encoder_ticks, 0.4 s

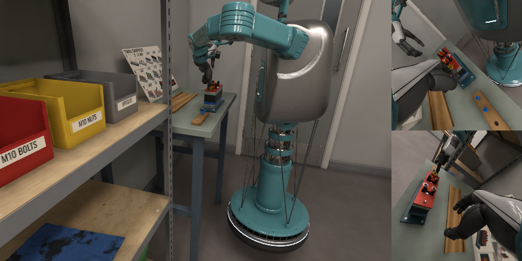R joints 117 62 -104 131 89 -50 16, 411 -150 1016, 0 1 -100, 56 83 1, 52, tips 15 13 125, 24 80 125, 7 80 125. L joints 117 49 -113 118 118 -55 -44, 391 144 971, 1 13 -99, 18 97 13, 0, tips 33 -78 94, 11 -114 118, 6 -40 64. Torso joints 279. Base. Camera 296 1230 1210, 11 -92 -37, -99 -13 3
3381,2756,867,3541,3060,1480,2227,52,15,13,125,24,80,125,7,80,125,3384,2608,764,3390,3388,1427,1551,0,33,-78,94,11,-114,118,6,-40,64,279,0,0,2048

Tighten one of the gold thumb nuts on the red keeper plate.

3394,2759,874,3546,3072,1471,2228,53,15,13,125,24,81,125,7,81,125,3463,2614,759,3416,3433,1443,1611,0,33,-78,94,24,-115,119,6,-40,64,273,0,0,2048
